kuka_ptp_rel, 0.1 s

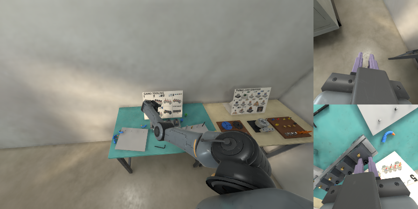R joints 44 14 50 40 68 -63 158, 465 -590 981, 0 0 -100, 100 -1 0, 18. L joints -2 4 -2 112 15 -71 -13, 532 294 1103, 60 11 -79, 3 -99 -12, 20. Torso joints 676. Base. Head -65 46. Camera 194 -73 1810, 29 -63 -72, -91 -42 0

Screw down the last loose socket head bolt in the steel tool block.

R: PTP_REL {A1 -1.09, A2 0.19, A3 -1.97, A4 0.61, A5 -1.40, A6 -2.09, A7 -6.67}
